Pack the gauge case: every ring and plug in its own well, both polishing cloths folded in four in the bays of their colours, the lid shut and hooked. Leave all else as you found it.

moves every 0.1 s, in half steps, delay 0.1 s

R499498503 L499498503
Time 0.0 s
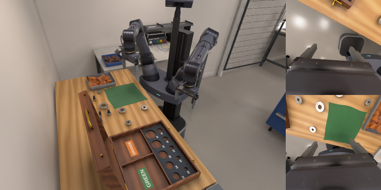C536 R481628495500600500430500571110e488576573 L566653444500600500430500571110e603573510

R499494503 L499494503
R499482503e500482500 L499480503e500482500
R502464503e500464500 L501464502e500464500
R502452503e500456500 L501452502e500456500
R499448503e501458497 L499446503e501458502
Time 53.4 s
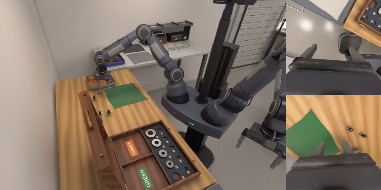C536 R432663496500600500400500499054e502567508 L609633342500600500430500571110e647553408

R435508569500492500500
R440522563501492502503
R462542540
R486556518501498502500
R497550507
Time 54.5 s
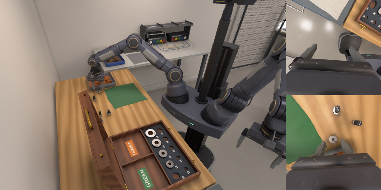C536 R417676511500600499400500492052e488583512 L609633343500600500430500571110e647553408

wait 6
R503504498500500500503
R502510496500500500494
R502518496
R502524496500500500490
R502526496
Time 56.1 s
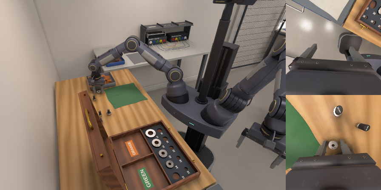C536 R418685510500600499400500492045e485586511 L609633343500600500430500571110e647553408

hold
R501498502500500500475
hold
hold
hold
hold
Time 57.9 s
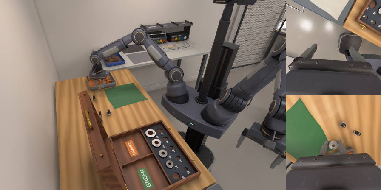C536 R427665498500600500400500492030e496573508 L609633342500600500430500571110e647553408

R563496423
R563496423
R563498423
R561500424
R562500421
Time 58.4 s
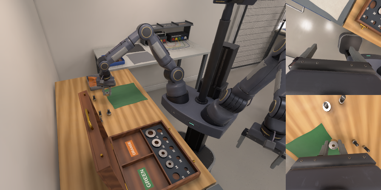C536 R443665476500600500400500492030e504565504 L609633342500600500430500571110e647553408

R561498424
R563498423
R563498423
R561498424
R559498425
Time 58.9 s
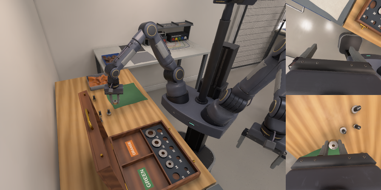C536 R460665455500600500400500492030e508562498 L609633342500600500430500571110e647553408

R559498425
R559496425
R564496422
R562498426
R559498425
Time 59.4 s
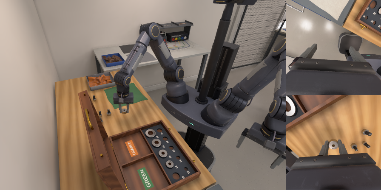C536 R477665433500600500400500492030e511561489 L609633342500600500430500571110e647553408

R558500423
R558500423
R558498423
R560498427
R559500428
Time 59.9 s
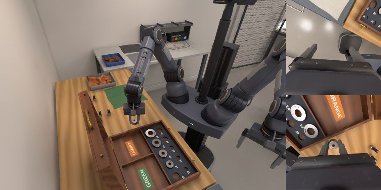C536 R493665412500600500400500492030e513563475 L610633342500600500430500571110e647553408

R560498422
R562498421
R560498422
R559498425
R559498425
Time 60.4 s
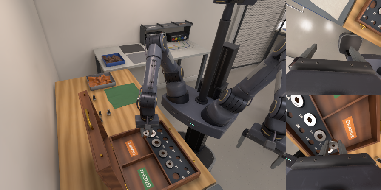C536 R509666390500600500400500492030e518568459 L610634342500600500430500571110e647553408

R559498425
R559498428
R560498427
R561498424
R558500423
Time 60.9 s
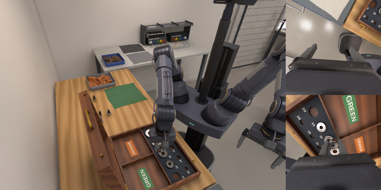C536 R526666368500600500400500492030e527576443 L610634342500600500430500571110e647553408

R558500423
R558506423
R554516431
R537536453
R517550478
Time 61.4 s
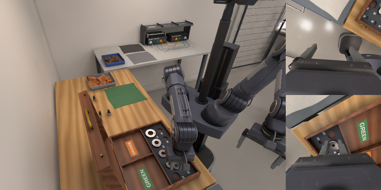C536 R541669348500600500400500492030e539593426 L610634342500600500430500571110e647553408

R506546494
R503532501
hold
R499500503
hold
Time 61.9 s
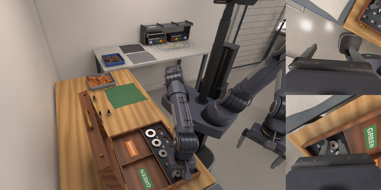C536 R543678346500600500400500492030e541600422 L610634342500600500430500571110e647553408

R499498503
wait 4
R499498506
hold
R499496503
hold
hold
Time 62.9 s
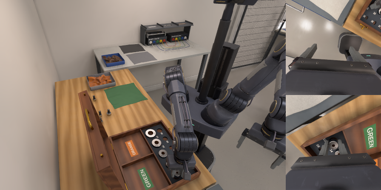C536 R542678346500600500400500492030e540599422 L610634342500600500430500571110e647553408

hold
R500500504
R499504506
R499504506
R499504503
R501504502
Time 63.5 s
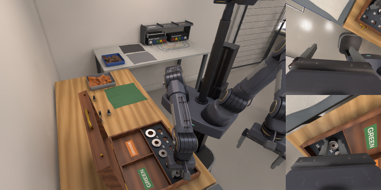C536 R542679347500600500400500492030e540600422 L610634342500600500430500571110e647553408

R501506502
R499506503
R499504503
R502504503
R502504503
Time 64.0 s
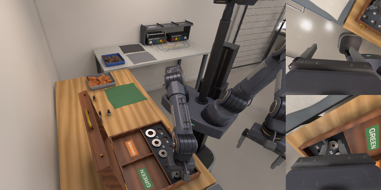C536 R542681346500600500400500492030e540600422 L610634342500600500430500571110e647553408

R500504504
R499506503
hold
R499498503
hold
hold
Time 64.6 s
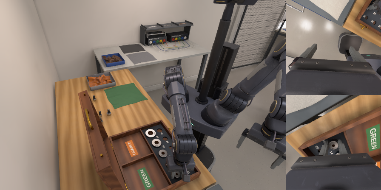C536 R542681346500600500400500492030e540601422 L610634342500600500430500571110e647553408

hold
hold
hold
R500498504500500500515
R500498504500500500510
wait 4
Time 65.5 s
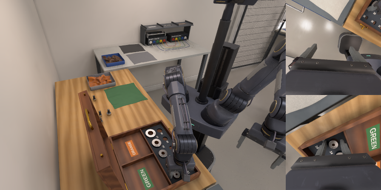C536 R542681347500600500400500492040e540600422 L610634342500600500430500571110e647553408

hold
hold
R501482502
R501464502
R502442503
R496428509
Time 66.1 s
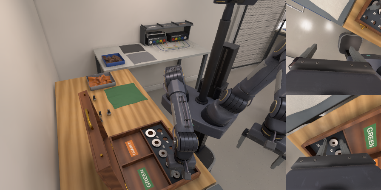C536 R543674347500600500400500492040e541597423 L610634342500600500430500571110e647553408

R476430526
R456442546500502500500
R444468561500504500500
R436488568500506500503
R433500570
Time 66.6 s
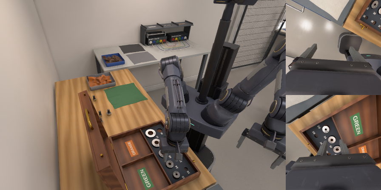C536 R533662357500600499400500494040e535585432 L610633342500600500430500571110e647553408

R430500572502504499500
R430500572502506499500
R430500572501506502496
R430500572501504502500
R431500571500504500500
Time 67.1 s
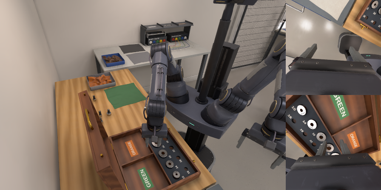C536 R514663376500600500400500499043e523574447 L610634342500600500430500571110e647553408

R431500571500506500500
R434500572
R437500572500504500500
R437500572500506500500
R434500572
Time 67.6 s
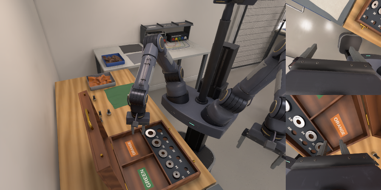C536 R495663396500600500400500503039e515568461 L610634342500600500430500571110e647553408

R435498569500504500503
R434498572500506500500
R434498572500506500500
R431498571500504500496
R432498568500504500500
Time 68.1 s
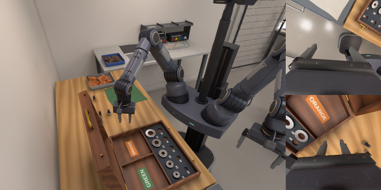C536 R477663415500600499400500508042e509566474 L610633342500600500430500571110e647553408

R435500569501506502500
R434502572501506502505
R436500571500504500500
R433498575500504500500
R434498572500504500500
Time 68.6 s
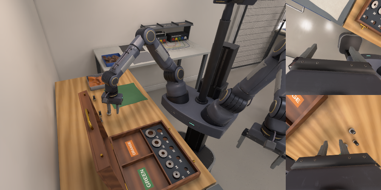C536 R458664434500600500401500512037e505566484 L609633342500600500430500571110e647553408

R432498573500506500500
R435498569
R435498569501504502500
R435500569501506502500
R435502569500506500500
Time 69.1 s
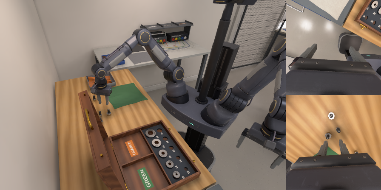C536 R438664456500600500402500517037e498570492 L609633342500600500430500571110e647553408

R433502570500504500500
R431502571500504500500
R433502570500504500500
R434500572501506502503
R434498572501506502500
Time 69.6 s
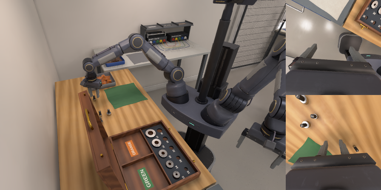C536 R420664473501600500402501521037e491577496 L609633342500600500430500571110e647553408

R435500569500504500500
R434502567498504501496
R437506565499504503500
R450518552501504502500
R465532538501504502507
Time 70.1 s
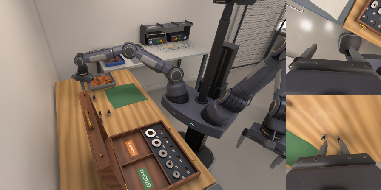C536 R403666492500600500403500525036e481592500 L609633343500600500430500571110e647553408

R481534519
R496524505
R502512499
R503502501500500500500
R503498501
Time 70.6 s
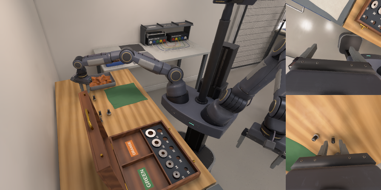C536 R399672495500600500404500527036e476602501 L609633343500600500430500571110e647553408

hold
hold
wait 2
R503498498
hold
hold
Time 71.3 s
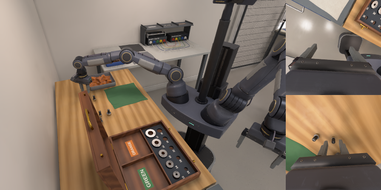C536 R399672495500600500404500526036e476602501 L609633343500600500430500571110e647553408

hold
R504502502500500500503
R504508502500500500494
R504518502
R504524502500500500492
R501524502
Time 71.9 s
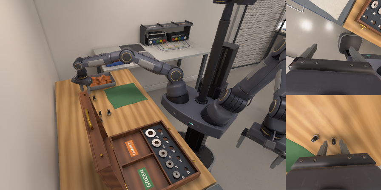C536 R399676495500600500404500526039e476602501 L609633343500600500430500571110e647553408

R501522502
R501516502
R503510501
R503504501
hold
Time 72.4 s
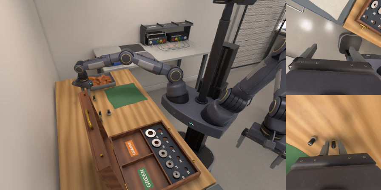C536 R399681495500600500404500526028e476604501 L609633343500600500430500571110e647553408

R503498501500500500471
hold
hold
hold
hold
hold
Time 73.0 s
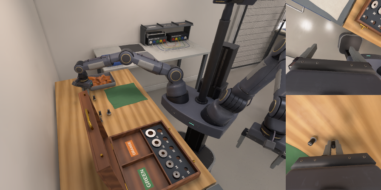C536 R399681495500600500404500526012e475604501 L609633343500600500430500571110e647553408

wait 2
R500482500
R500464500
R504442500
R511426495
R532430475
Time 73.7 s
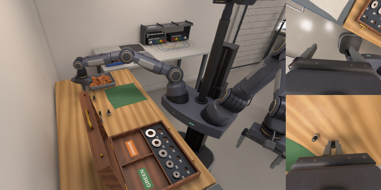C536 R400672495500600500404500527012e476602501 L609633343500600500430500571110e647553408

R552448455
R567468442
R576488436
R577498438
R578500440
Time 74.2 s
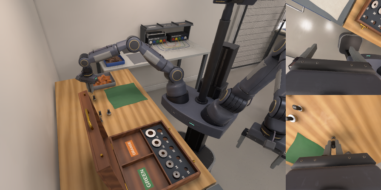C536 R415663481500600500404500526012e487582499 L609633342500600500430500571110e647553408

R577500438
R576498433
R575498432
R575498435
R573498436
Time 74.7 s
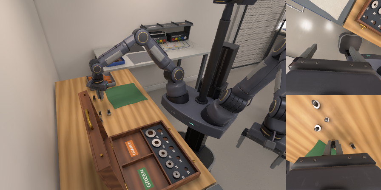C536 R436663463500600500404500527012e498570495 L609633342500600500430500571110e647553408

R571496437
R572494434
R575494435
R577498435
R576500433
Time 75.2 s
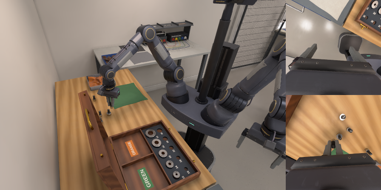C536 R458662443500600500404500527012e507564490 L609633342500600500430500571110e647553408

R576500433
R577500435
R577500435
R576500436
R575502439
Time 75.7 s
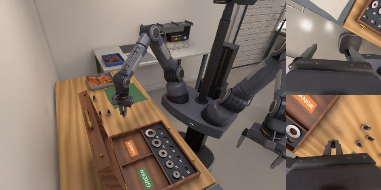C536 R479663424500600500404500527012e512562482 L610633342500600500430500571110e647553408

R575502439
R576500441
R575498439
R573500436
R571500437
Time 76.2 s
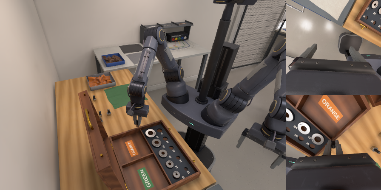C536 R498663408500600500404500527012e516562473 L610633342500600500430500571110e647553408

R574500437
R576498436
R576498436
R574496437
R573496436
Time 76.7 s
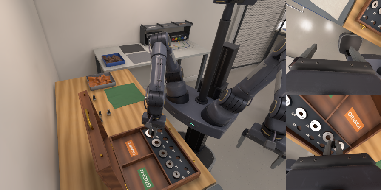C536 R518663390500600500404500527012e523565459 L610633342500600500430500571110e647553408

R573496436
R573498436
R571498437
R572500438
R576500436
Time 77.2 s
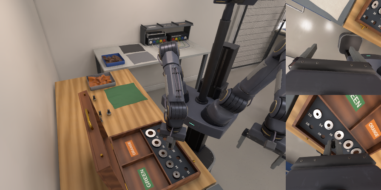C536 R538663371500600500404500527012e533572444 L610634342500600500430500571110e647553408

R576506436
R572514438
R551532454
R526546477
R509542492
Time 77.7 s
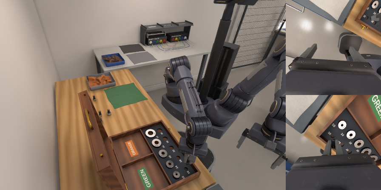C536 R556670355500600500404500526012e546586429 L610634342500600500430500571110e647553408

R503528501
R500512504
R500504504
hold
hold
hold
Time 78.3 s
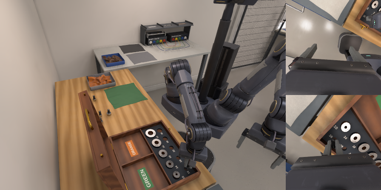C536 R556674355500600500404500526012e546588428 L610634342500600500430500571110e647553408

hold
hold
R498498504
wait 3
R498498504
R496500505
hold
hold
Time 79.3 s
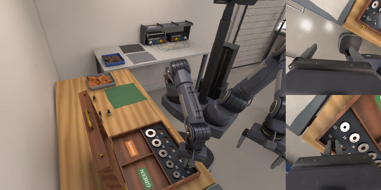C536 R555674355500600500404500526012e545587428 L610634342500600500430500571110e647553408

hold
R500500504
R500502504
R500502504
R500504504
R499506503
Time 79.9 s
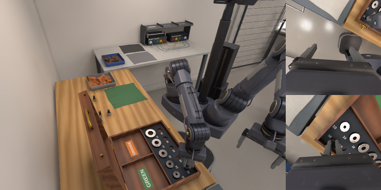C536 R555675356500600500404500526012e545587428 L610634342500600500430500571110e647553408

R499506503
R499504503
R500506504
R500508504
R499498503500500500500
R500498504
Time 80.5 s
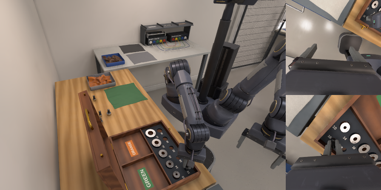C536 R555676355500600499404500527012e545588428 L610634342500600500430500571110e647553408

hold
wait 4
R500500504
R500502504
R500504504
R500506504
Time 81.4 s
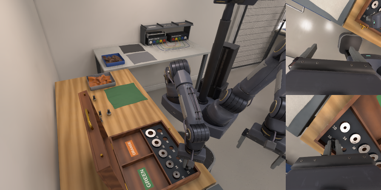C536 R555676355500600499404500527012e545587428 L610633342500600500430500571110e647553408

R500506504
R500506504
hold
hold
hold
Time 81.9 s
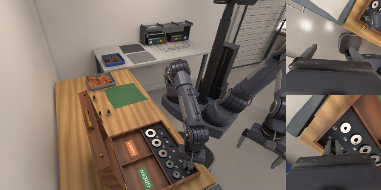C536 R555678355500600499404500527012e545588428 L610634342500600500430500571110e647553408

R500498504501500502514
hold
hold
R500498504502500499500
hold
hold
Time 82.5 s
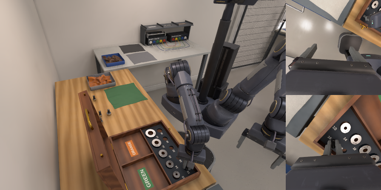C536 R555678355500600500404500527012e546588427 L610634342500600500430500571110e647553408

hold
hold
hold
hold
hold
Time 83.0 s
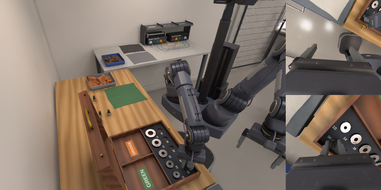C536 R555678356500600500404500527026e546588427 L610634342500600500430500571110e647553408

hold
R501484502
R502466503
R498442508
R486430516
R459446533
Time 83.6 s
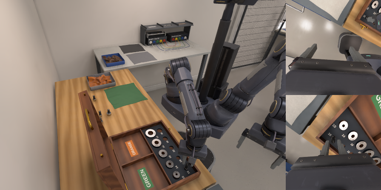C536 R555669356500600500404500527026e546585429 L610634342500600500430500571110e647553408

R432470550500500500504
R421488559
R419494563
R420498561
R420502561
